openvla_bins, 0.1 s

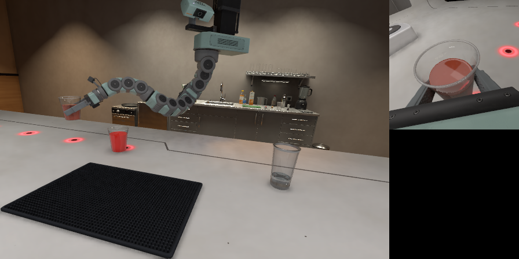R -608 -88 925, -77 55 -32, -52 -24 82, 75. Base. Camera 1262, 6 -97 -25

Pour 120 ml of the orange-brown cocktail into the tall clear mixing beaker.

128 123 127 128 128 128 169 128 128 128
